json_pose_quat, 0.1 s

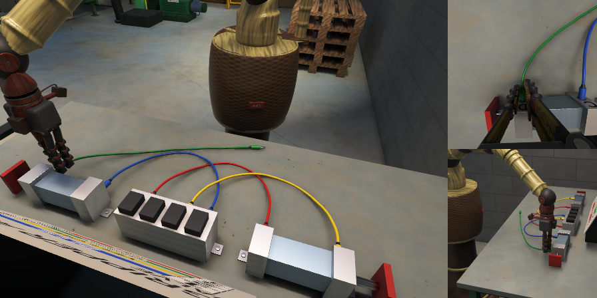R 575 -562 55, -2 1 -100, 34 94 1, 12. Camera 1090 -160 518, -78 3 -63, 3 100 2
{"arm": {"position": [0.575, -0.562, 0.055], "rotation": [0.009, -0.171, -0.985, -0.006], "gripper": 0.012}}

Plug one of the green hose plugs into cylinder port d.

{"arm": {"position": [0.585, -0.566, 0.058], "rotation": [0.001, -0.172, -0.985, -0.002], "gripper": 0.000}}
